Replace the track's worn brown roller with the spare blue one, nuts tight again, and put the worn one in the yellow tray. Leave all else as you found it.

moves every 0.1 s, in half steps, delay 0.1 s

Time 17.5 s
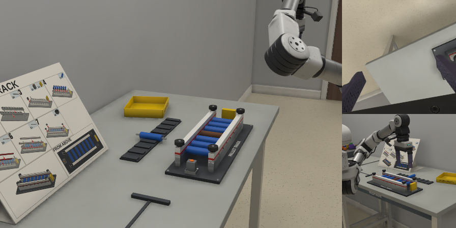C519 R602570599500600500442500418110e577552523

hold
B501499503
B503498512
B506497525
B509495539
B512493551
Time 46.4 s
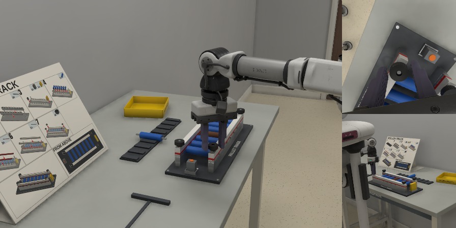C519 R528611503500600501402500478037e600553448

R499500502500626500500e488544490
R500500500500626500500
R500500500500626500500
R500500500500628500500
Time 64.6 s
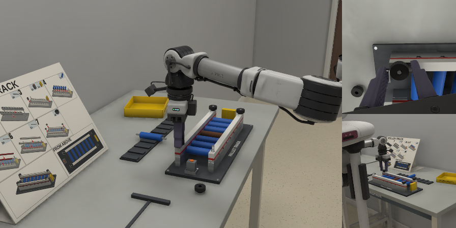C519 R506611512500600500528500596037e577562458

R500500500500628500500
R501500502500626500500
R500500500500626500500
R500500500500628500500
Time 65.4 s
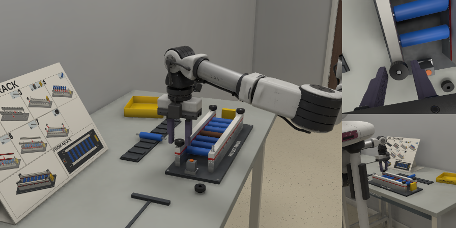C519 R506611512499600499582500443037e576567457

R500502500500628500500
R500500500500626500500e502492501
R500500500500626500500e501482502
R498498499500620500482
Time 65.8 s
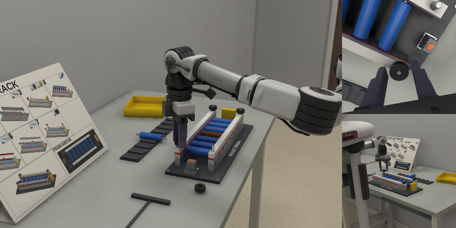C519 R506612512499600500508500400037e576567457

R500500500500582500500
R500502500500538500500
hold
hold
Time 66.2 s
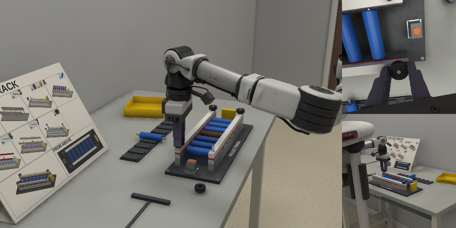C519 R506612512499600501471500404026e576568457

hold
R500500500500500500490
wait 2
R500500500500450500500
R502500501500402500500
R502500501500374500500
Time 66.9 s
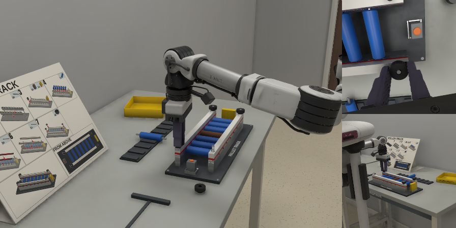C519 R506612512499600501492500400026e576566457

R502500501500374500500
R500500500500374500500
R500500500501374498500
R500500500501372498500
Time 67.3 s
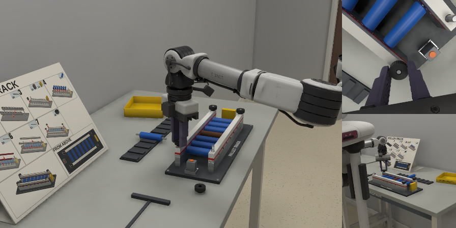C519 R506611512499600500571500430026e577562457

R502500501500372500500
R502500501500372500500
R500500500500372500500
R500500500500372500500
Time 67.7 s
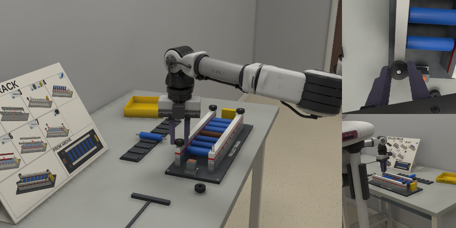C519 R506611512500600499599500512026e579557458

R500500500500374500500
R500500500500374500500
R500500500500372500500e499496502
R498500499500372500500
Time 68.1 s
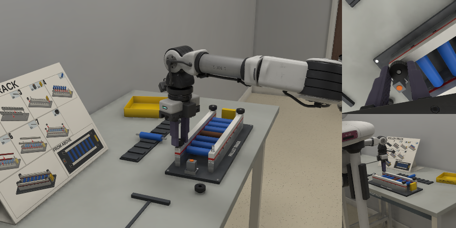C519 R506611512500600499554500584026e579552459

R498500499500372500500e500500500
R498500499500372500500e498506499
R498500499500372500500
R498500499500374500500e502496501
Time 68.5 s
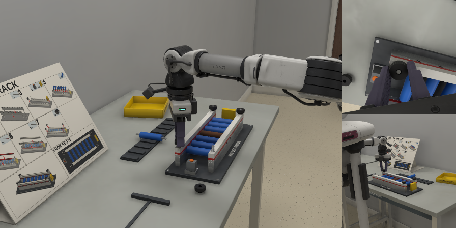C519 R506611512501600500469500595026e579552460

R499500498500374500500e501502498
R499500498500372500500
R499500498500372500500e501504498
R499500498498372499500e501504498
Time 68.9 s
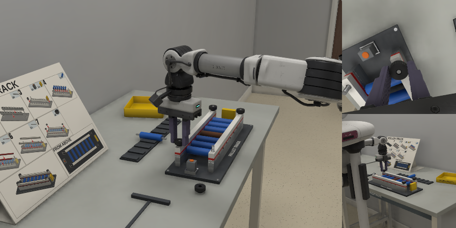C519 R506611512501600501407500536026e579552460

R499500498498380499514
R499500498498418499511
R499500498498462499500
R501500498500490500500
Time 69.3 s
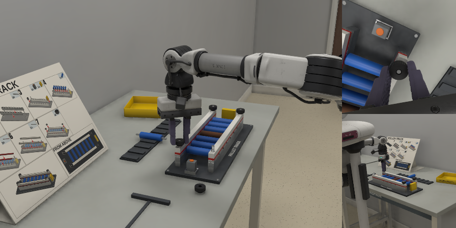C519 R506611512500600501405500468026e579550460

R501500498
hold
hold
hold
hold
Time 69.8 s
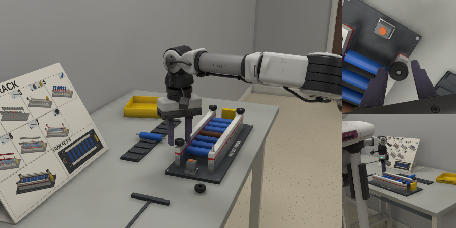C519 R506611512500600501406500467037e580550460

R500500500500550500500
R500500500500598500500
R500500500500624500500
R501500498500626500500
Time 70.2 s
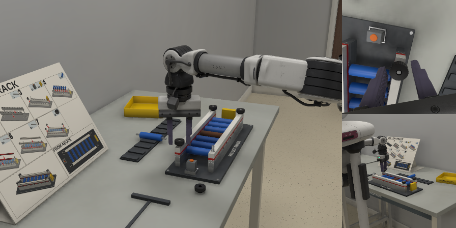C519 R506611512501600501402500520037e579554459

R500500500500628500500
R500502500500628500500e494536492
R500502500500628500500
R500500500500626500500
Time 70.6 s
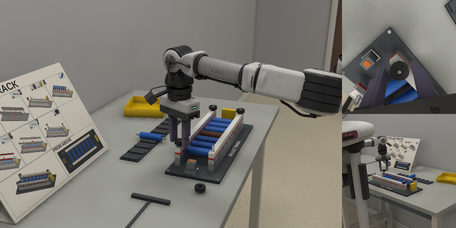C519 R506611512501600500454500589037e577560458

R499498502499626502500
R499500502500628500500
R500502500500628500500
R498500499500628500500
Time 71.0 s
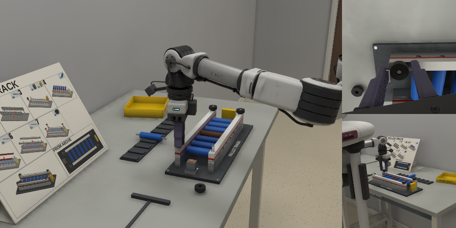C519 R506611512500600500539500592037e577564457

R500500500500626500500
R500500500500626500500
R502502501500626500500
R500500500500628500500e500498500
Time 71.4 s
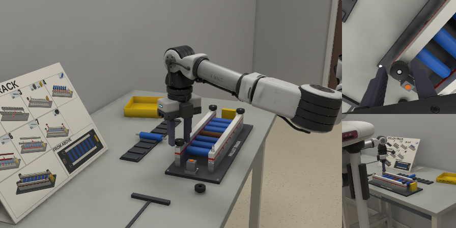C519 R506611512500600500596500528037e576568457

R500500500500628500500e502490501
R500500500500628500500
R500502500500626500500
R500500500500626500500
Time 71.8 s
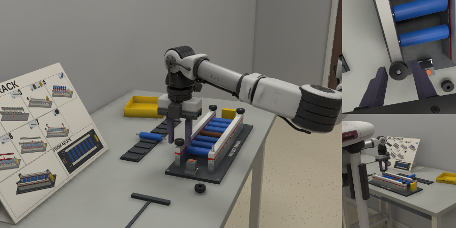C519 R506611512499600500582501443037e576568457

R500500500498628499500e502490501
R500500500500628500500
R500498500500626500500
R500500500500618500482
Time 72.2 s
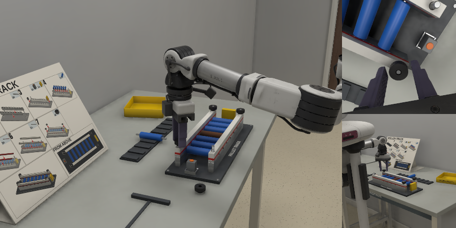C519 R506611512500600501508501400037e576568457

R498500499500582500500
R500500500500538500500
R500500500500510500500
hold
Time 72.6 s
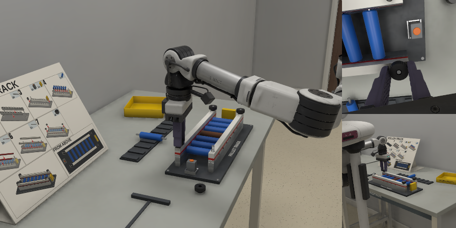C519 R506611512500600501471501404027e575570457

hold
hold
R501500498500500500490
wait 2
R501500498498450499500
R501500498498400499500
R501500498500374500500
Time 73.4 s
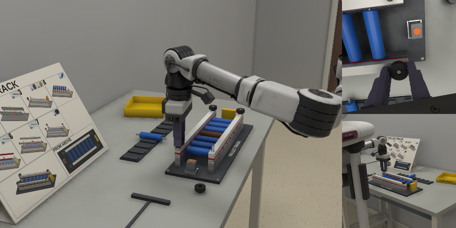C519 R506611512500600501491501400026e576568457

R499500498500372500500
R499500498500372500500
R499500498500372500500
R500500500500372500500
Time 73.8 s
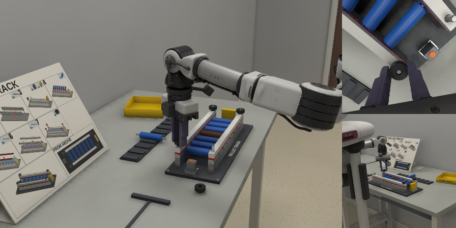C519 R506611512499600500571501430026e577564457

R500500500500370500500
R498500499500370500500
R498500499500372500500
R498500499500374500500e506464508
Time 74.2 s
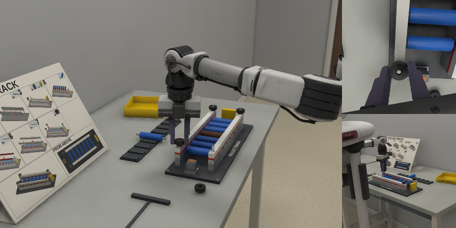C519 R506611512500600500599500512026e578559458

R498500499500374500500
R498500499500372500500
R498500499500372500500
R498500499500372500500e501490502
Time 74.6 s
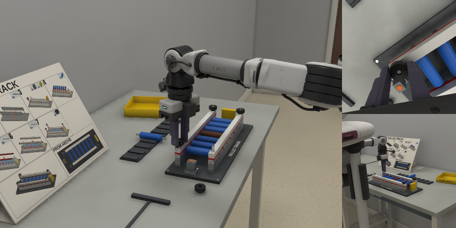C519 R506611512500600500554500584026e579552459

R498500499500372500500e498500501
R498500499500372500500
R498500499500374500500e498504499
R498500499500374500500
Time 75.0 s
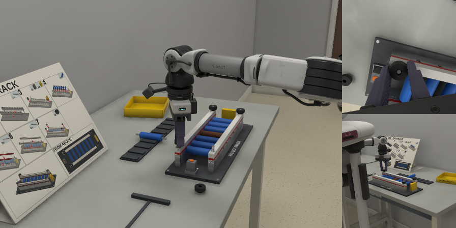C519 R506611512501600500469500595026e579552460

R498500499500372500500e500500500
R498500499500372500500e501504498
R499500498500372500500
R499500498500372500500e501504498
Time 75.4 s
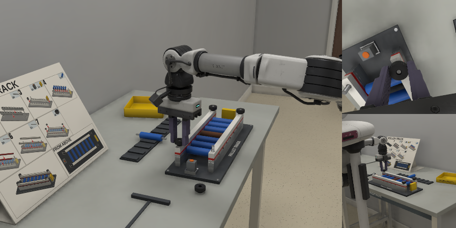C519 R506611512501600501407501536026e579552460

R501500498499380502514e501504498
R501500498500420500511
R501500498500462500500
hold
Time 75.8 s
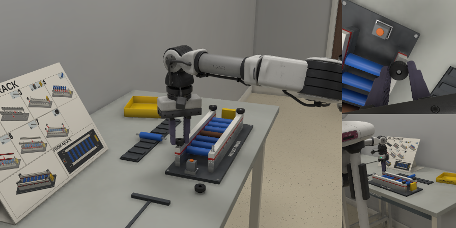C519 R506611512500600501405501469040e579552459

hold
hold
hold
hold
R500500500498548499500
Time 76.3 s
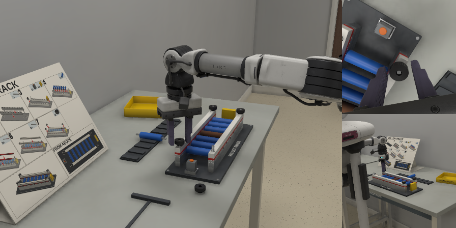C519 R506611512500600501406500467037e579552459

R500500500498598499500
R500500500500626500500
R500500500502628501500
R500500500500628500500e494534492
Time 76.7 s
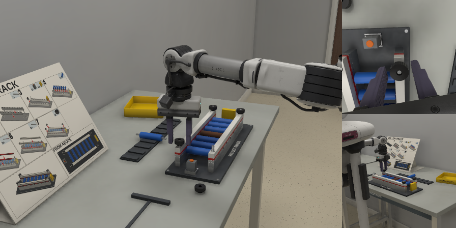C519 R506611512500600501409500541037e578557458

R500500500500626500500
R500502500500626500500
R500502500500626500500
R499500502500628500500
